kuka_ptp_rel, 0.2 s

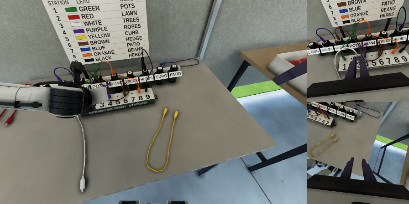R joints 116 81 -87 112 102 -95 8, 426 -367 268, 31 15 -94, 43 -90 0, 32. L joints 102 49 -118 131 36 -81 107, 507 236 105, 70 18 -69, 24 -97 -1, 11. Torso joints 326. Base. Head 0 50. Camera 147 0 490, 64 0 -76, 0 -100 0

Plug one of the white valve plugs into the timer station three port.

R: PTP_REL {A1 0.00, A2 -0.04, A3 0.00, A4 0.04, A5 -0.01, A6 0.00, A7 0.07}
L: PTP_REL {A1 -2.28, A2 -0.65, A3 -0.81, A4 -3.27, A5 -2.37, A6 2.39, A7 0.00}
L: GRIP(0.3)
